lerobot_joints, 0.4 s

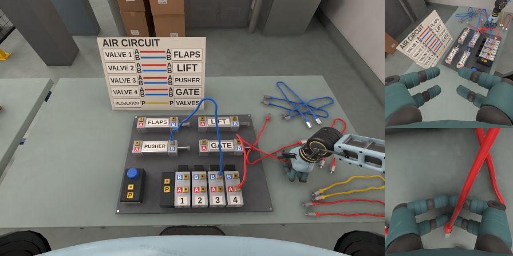R joints 61 74 -104 103 -110 52 -139, 364 -369 811, 0 1 -100, 100 -8 0, 0, tips 19 -8 107, 19 7 107, -19 8 106, -19 -8 106. L joints 59 120 -51 114 149 -67 19, 382 381 1241, 45 -60 -66, -86 -50 -13, 26, tips 19 21 109, 19 -21 109, -19 -21 109, -19 21 109. Torso joints 791. Base. Head 0 57. Camera 122 0 1478, 54 0 -84, 0 -100 0
{"right_j1.pos": 61.3, "right_j2.pos": 73.7, "right_j3.pos": -103.5, "right_j4.pos": 102.5, "right_j5.pos": -109.6, "right_j6.pos": 52.0, "right_j7.pos": -139.0, "right_grip.pos": 0, "right_thumb_x.pos": 18.5, "right_thumb_y.pos": -8.2, "right_thumb_z.pos": 107.3, "right_index_x.pos": 18.6, "right_index_y.pos": 7.5, "right_index_z.pos": 106.7, "right_middle_x.pos": -18.6, "right_middle_y.pos": 7.8, "right_middle_z.pos": 106.1, "right_ring_x.pos": -18.6, "right_ring_y.pos": -8.5, "right_ring_z.pos": 106.1, "left_j1.pos": 59.3, "left_j2.pos": 119.9, "left_j3.pos": -50.9, "left_j4.pos": 113.8, "left_j5.pos": 149.0, "left_j6.pos": -66.6, "left_j7.pos": 19.5, "left_grip.pos": 23, "left_thumb_x.pos": 18.6, "left_thumb_y.pos": 21.0, "left_thumb_z.pos": 109.2, "left_index_x.pos": 18.6, "left_index_y.pos": -21.2, "left_index_z.pos": 109.2, "left_middle_x.pos": -18.6, "left_middle_y.pos": -21.2, "left_middle_z.pos": 109.0, "left_ring_x.pos": -18.6, "left_ring_y.pos": 21.2, "left_ring_z.pos": 109.1, "t1.pos": 791.3, "forward.pos": 0.0, "left.pos": 0.0, "turn_left.pos": 0.0, "pan.pos": 0.0, "tilt.pos": 57.1}

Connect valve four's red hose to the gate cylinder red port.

{"right_j1.pos": 61.2, "right_j2.pos": 73.7, "right_j3.pos": -103.5, "right_j4.pos": 102.4, "right_j5.pos": -109.5, "right_j6.pos": 51.9, "right_j7.pos": -139.2, "right_grip.pos": 27, "right_thumb_x.pos": 18.5, "right_thumb_y.pos": -23.7, "right_thumb_z.pos": 109.8, "right_index_x.pos": 18.6, "right_index_y.pos": 22.9, "right_index_z.pos": 109.4, "right_middle_x.pos": -18.6, "right_middle_y.pos": 22.8, "right_middle_z.pos": 109.1, "right_ring_x.pos": -18.6, "right_ring_y.pos": -23.7, "right_ring_z.pos": 109.1, "left_j1.pos": 59.1, "left_j2.pos": 119.7, "left_j3.pos": -50.8, "left_j4.pos": 113.8, "left_j5.pos": 149.0, "left_j6.pos": -66.6, "left_j7.pos": 19.6, "left_grip.pos": 23, "left_thumb_x.pos": 18.6, "left_thumb_y.pos": 21.0, "left_thumb_z.pos": 109.1, "left_index_x.pos": 18.6, "left_index_y.pos": -21.7, "left_index_z.pos": 109.2, "left_middle_x.pos": -18.6, "left_middle_y.pos": -21.5, "left_middle_z.pos": 108.9, "left_ring_x.pos": -18.6, "left_ring_y.pos": 21.6, "left_ring_z.pos": 108.9, "t1.pos": 791.3, "forward.pos": 0.0, "left.pos": 0.0, "turn_left.pos": 0.0, "pan.pos": -0.1, "tilt.pos": 57.0}
